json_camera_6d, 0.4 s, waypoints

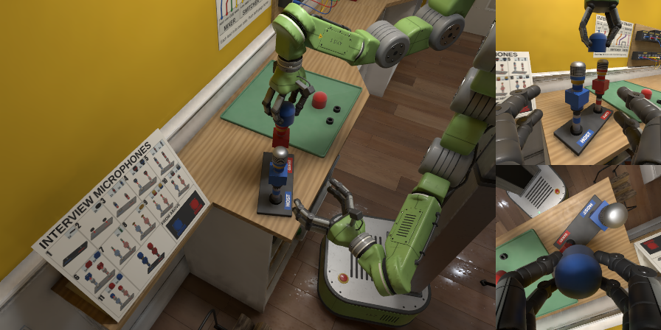R 101 -146 976, 0 64 76, -81 45 -38, 38, tips 19 -27 146, 18 27 146, -18 27 146, -18 -28 146. L 173 82 908, -55 -63 54, 84 -42 36, 100, tips 19 58 147, 18 -58 146, -18 -58 147, -18 58 147. Base. Camera 946, 0 -65 -76
{"right": {"position": [0.101, -0.146, 0.976], "rotation": [0.593, 0.615, -0.520, -0.805, 0.454, -0.381], "gripper": 0.038, "thumb": [0.019, -0.027, 0.146], "index": [0.018, 0.027, 0.146], "middle": [-0.018, 0.027, 0.146], "ring": [-0.018, -0.028, 0.146]}, "left": {"position": [0.173, 0.082, 0.908], "rotation": [0.002, -0.651, -0.759, 0.836, -0.416, 0.359], "gripper": 0.100, "thumb": [0.019, 0.058, 0.147], "index": [0.018, -0.058, 0.146], "middle": [-0.018, -0.058, 0.147], "ring": [-0.018, 0.058, 0.147]}, "base": [0.000, 0.000, 0.000]}

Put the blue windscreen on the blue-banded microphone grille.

{"right": {"position": [0.090, -0.073, 0.923], "rotation": [0.593, 0.612, -0.523, -0.805, 0.448, -0.389], "gripper": 0.024, "thumb": [0.019, -0.010, 0.140], "index": [0.018, 0.002, 0.137], "middle": [-0.018, 0.003, 0.137], "ring": [-0.018, -0.002, 0.138]}, "left": {"position": [0.173, 0.082, 0.907], "rotation": [0.002, -0.652, -0.759, 0.836, -0.415, 0.359], "gripper": 0.100, "thumb": [0.019, 0.058, 0.147], "index": [0.018, -0.058, 0.147], "middle": [-0.018, -0.059, 0.147], "ring": [-0.018, 0.058, 0.147]}, "base": [0.000, 0.000, 0.000]}
